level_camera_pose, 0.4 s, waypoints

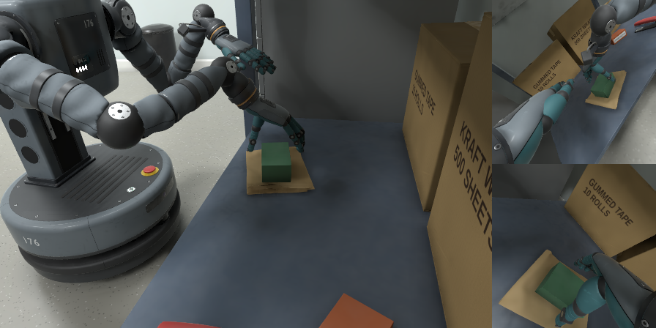R 43 381 730, 0 100 0, 100 0 3, 96, tips 15 -12 123, 21 105 125, 4 106 125, -13 107 122, -28 103 103. L -33 277 935, 16 98 -14, -74 21 64, 30, tips 55 -104 74, 27 -144 97, 4 -154 102, -18 -145 97, -40 -122 85. Camera 681, -4 51 86, 100 7 0
R511595432500600500600500503096t500500500i500500500m500500500r500500500l500500500 L492569484516598486426521564030t500500500i500500500m500500500r500500500l500500500

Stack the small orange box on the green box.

R512582420502600499600498495096i500501500l500501499 Lt501500500l500500499
